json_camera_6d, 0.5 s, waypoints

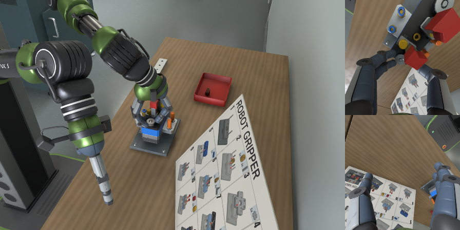R -161 116 618, -2 75 67, -49 -59 64, 126, tips 0 -75 145, 12 74 147, -12 74 147. L -60 14 861, -3 75 66, 97 -13 19, 22, tips 0 18 143, 12 -22 146, -12 -20 145. Base. Camera 692, 3 -75 -66
{"right": {"position": [-0.161, 0.116, 0.618], "rotation": [-0.869, 0.313, -0.384, -0.495, -0.587, 0.641], "gripper": 0.126, "thumb": [0.000, -0.075, 0.145], "index": [0.012, 0.074, 0.147], "middle": [-0.012, 0.074, 0.147]}, "left": {"position": [-0.060, 0.014, 0.861], "rotation": [-0.229, -0.646, 0.728, 0.973, -0.130, 0.190], "gripper": 0.022, "thumb": [0.000, 0.018, 0.143], "index": [0.012, -0.022, 0.146], "middle": [-0.012, -0.020, 0.145]}, "base": [0.000, 0.000, 0.000]}

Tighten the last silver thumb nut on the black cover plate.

{"right": {"position": [-0.161, 0.116, 0.618], "rotation": [-0.869, 0.313, -0.384, -0.495, -0.587, 0.641], "gripper": 0.126, "thumb": [0.000, -0.075, 0.145], "index": [0.012, 0.073, 0.147], "middle": [-0.012, 0.073, 0.147]}, "left": {"position": [-0.061, 0.015, 0.861], "rotation": [-0.313, -0.634, 0.708, 0.949, -0.186, 0.253], "gripper": 0.024, "thumb": [0.000, 0.024, 0.146], "index": [0.012, -0.019, 0.147], "middle": [-0.012, -0.022, 0.147]}, "base": [0.000, 0.000, 0.000]}
